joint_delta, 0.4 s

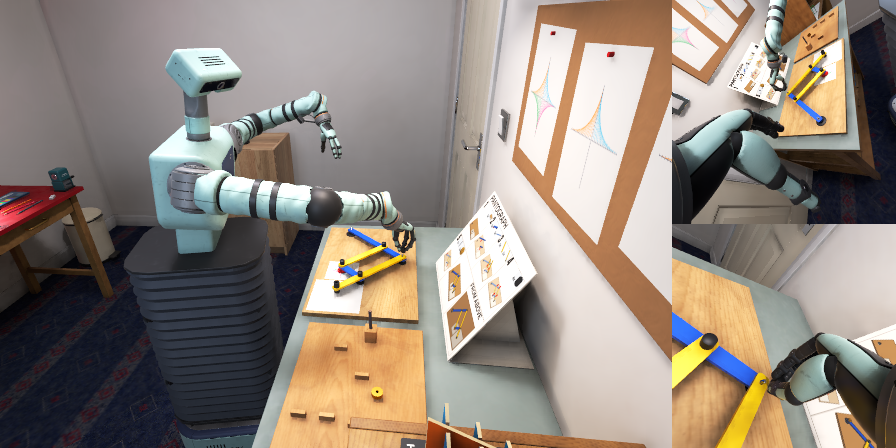R joints 86 37 -92 76 73 -46 62, 615 -52 79, 0 0 -100, 91 42 0, 6, tips 13 29 104, 17 44 105, 3 51 105. L joints 20 85 5 106 139 -93 -9, 420 369 273, 0 0 -100, -50 87 0, 81, tips 13 10 103, 18 -89 104, 3 -90 105. Torso joints 247. Base. Camera 348 -1105 734, 5 88 -46, 100 -8 -5

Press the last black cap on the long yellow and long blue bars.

R494482494478497513490494t499508497i500498499m500494497 L500500501500501500500500 B500500500
